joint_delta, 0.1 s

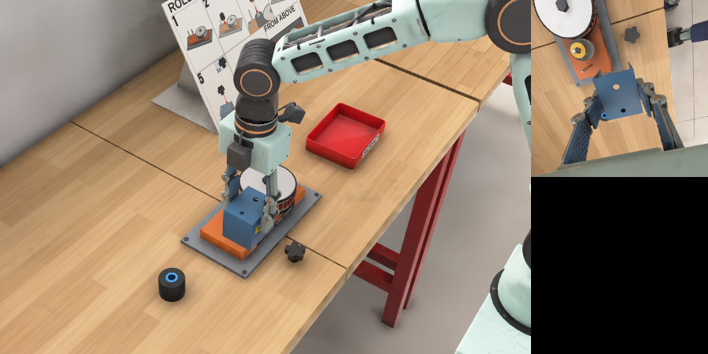R joints 0 22 22 99 -10 60 -64, 487 149 1021, 0 0 -100, -100 0 0, 57. Torso joints 352. Base. Camera 27 882 1890, 38 -64 -67, -83 -56 7

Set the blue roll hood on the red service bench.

R473498506540497463539490
